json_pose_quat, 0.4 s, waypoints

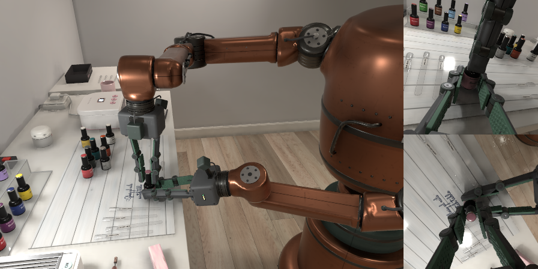R 593 -458 72, 0 1 -100, -43 90 1, 22. L 590 -449 26, 41 -88 -24, -91 -43 0, 28. Camera 1014 41 532, -70 -54 -48, -61 79 0
{"right": {"position": [0.593, -0.458, 0.072], "rotation": [0.003, -0.219, 0.976, 0.005], "gripper": 0.022}, "left": {"position": [0.590, -0.449, 0.026], "rotation": [0.330, 0.666, -0.422, 0.519], "gripper": 0.028}}

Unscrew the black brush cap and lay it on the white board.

{"right": {"gripper": 0.000}, "left": {"gripper": 0.000}}
